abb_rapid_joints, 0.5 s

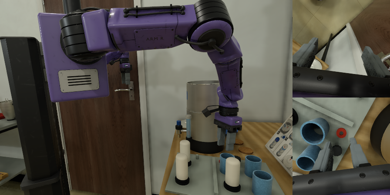R joints 95 31 48 76 92 66 -156, 549 -233 83, -7 1 -100, 11 99 0, 37. L joints 149 110 46 135 -35 -145 90, 325 385 313, 0 0 -100, 0 100 0, 94. Torso joints 845. Base. Camera 47 -699 398, 35 92 -17, 93 -37 -6
T_ROB_R: MoveAbsJ [95.1,31.5,47.9,76.1,91.6,66.1,-155.9], vmax, fine, tool0;
T_ROB_R: g_MoveTo 37.4;
T_ROB_L: MoveAbsJ [148.7,110.5,46.1,135.5,-35.2,-145.3,89.8], vmax, fine, tool0;
T_ROB_L: g_MoveTo 94.0;
Set_torso [845.2];
Set_base [0.0,0.0,0.0];

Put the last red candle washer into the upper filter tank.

T_ROB_R: MoveAbsJ [86.0,27.5,49.0,67.2,92.4,61.4,-156.9], vmax, fine, tool0;
T_ROB_L: MoveAbsJ [148.6,110.6,46.3,135.6,-35.1,-145.4,89.9], vmax, fine, tool0;
